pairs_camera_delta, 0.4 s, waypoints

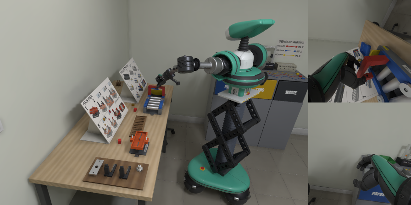R 614 -389 2149, -38 46 81, 36 -73 58, 36, tips 15 21 124, 24 73 125, 6 73 125, -10 40 66, -21 39 60. L 24 -131 1761, -63 63 45, -16 46 -87, 21, tips 15 -22 124, 15 -72 125, 7 -44 70, -10 -41 62, -21 -39 57. Base. Camera 1686, 3 -88 -47

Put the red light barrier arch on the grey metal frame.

R: position x=+0 y=+0 z=-1 rotation rx=-0.5 ry=+0.3 rz=+0.2 grip=+1 thumb thumb_x=+0 thumb_y=-1 thumb_z=+0 middle middle_x=+0 middle_y=+0 middle_z=+0 ring ring_x=+0 ring_y=+0 ring_z=+0 little little_x=+0 little_y=+0 little_z=+0 | L: position x=+8 y=-25 z=-18 rotation rx=-0.5 ry=-0.5 rz=-0.2 grip=+1 thumb thumb_x=+0 thumb_y=+0 thumb_z=+0 index index_x=+0 index_y=+0 index_z=+0 middle middle_x=+0 middle_y=+0 middle_z=+3 ring ring_x=+0 ring_y=+0 ring_z=+3 little little_x=+0 little_y=+0 little_z=+2 | base forward=+0 left=+0 turn_left=+0.0
